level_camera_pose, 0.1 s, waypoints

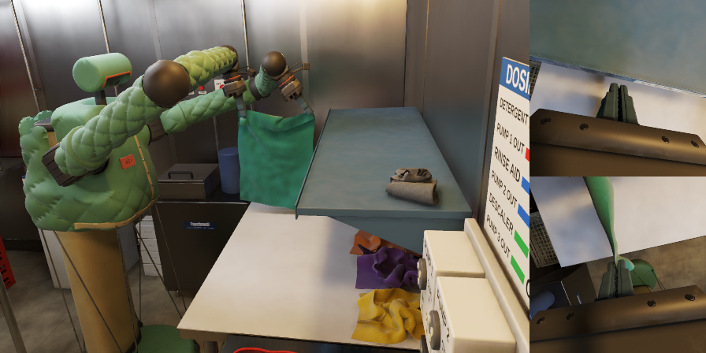R -102 323 1581, 22 97 -5, -22 0 -98, 3. L 135 322 1531, 56 82 -13, -21 -1 -98, 3. Base. Camera 1646, -3 34 94, 100 8 0
R474581645522597495478500402003 L534581633556582487479499402003 B500500500

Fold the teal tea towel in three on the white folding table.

R475580645522597495478500402005 L534580633556582488479500402006
